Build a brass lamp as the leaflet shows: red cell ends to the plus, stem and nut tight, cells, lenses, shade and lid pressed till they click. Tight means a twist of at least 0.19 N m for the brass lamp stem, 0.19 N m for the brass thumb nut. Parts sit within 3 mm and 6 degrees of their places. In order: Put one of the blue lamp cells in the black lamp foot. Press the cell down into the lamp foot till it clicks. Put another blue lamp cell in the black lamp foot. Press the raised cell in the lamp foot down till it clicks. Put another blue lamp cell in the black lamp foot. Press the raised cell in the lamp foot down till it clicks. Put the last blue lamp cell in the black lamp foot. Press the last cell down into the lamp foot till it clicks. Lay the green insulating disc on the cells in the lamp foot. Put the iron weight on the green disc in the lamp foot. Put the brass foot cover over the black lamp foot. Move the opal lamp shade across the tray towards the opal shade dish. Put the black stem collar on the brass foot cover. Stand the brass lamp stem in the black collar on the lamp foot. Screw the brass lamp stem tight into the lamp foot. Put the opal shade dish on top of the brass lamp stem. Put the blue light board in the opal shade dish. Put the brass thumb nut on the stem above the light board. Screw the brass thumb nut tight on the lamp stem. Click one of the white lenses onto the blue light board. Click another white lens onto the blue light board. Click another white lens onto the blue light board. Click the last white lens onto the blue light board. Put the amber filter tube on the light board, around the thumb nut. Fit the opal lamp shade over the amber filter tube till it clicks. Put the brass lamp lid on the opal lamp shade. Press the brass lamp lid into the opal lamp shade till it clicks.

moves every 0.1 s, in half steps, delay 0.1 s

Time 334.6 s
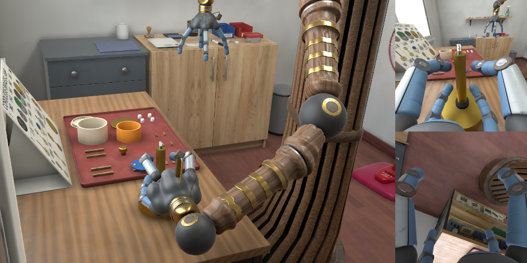C525 R515630755500600500509500400196t500390679i609500679m500609679r391500679e586502804 L485641495469503595570432525063t500542678i541499679m501459679r459500678e580598490

L502496502490500498500i501501500
L500492506476498492500
L500488506468498490500
L502484506466500490500
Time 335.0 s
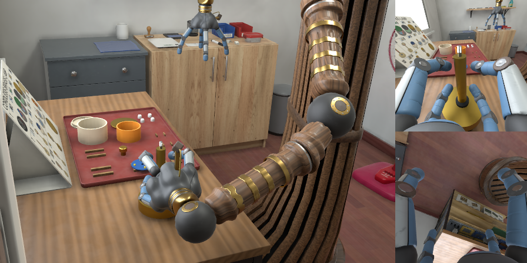C525 R515630754500600500509500400196t500390679i609500679m500609679r391500679e586502804 L485640496469515594567433533063t500542679i542500679m500459679r459500678e585597489

L502484504464498488500r499500500e544464474
L500484502464498488500e542458472
L502484504466498488500
L500484504466498488500
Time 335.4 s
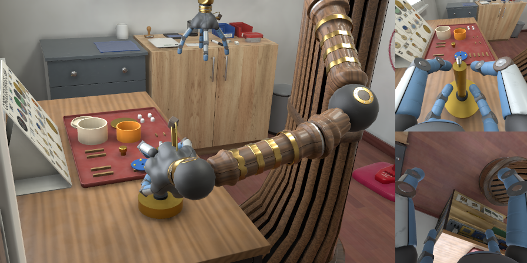C525 R515630755500600500509500400196t500390679i609500679m500609679r391500679e586502804 L484638497471542586561438550063t500542679i542500679m500459679r458500678e595590484

L502482502466500490500
L502482502466500490500
L500484502466498488500e512446472
L500484504466498488500e506444472
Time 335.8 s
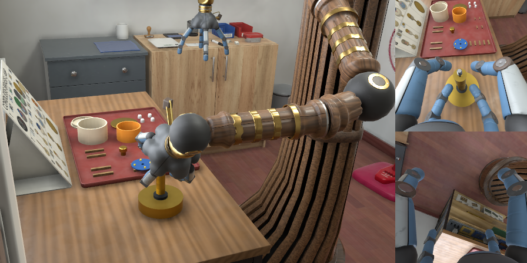C525 R515630755500600500509500400196t500390679i609500679m500609679r391500679e586502804 L484636497476566571555449566063t500542679i542500679m500459679r458500679e600581479

L502484504466500490500e500444474
L502482502466500490500
L500484504466498488500
L500484504466498488500
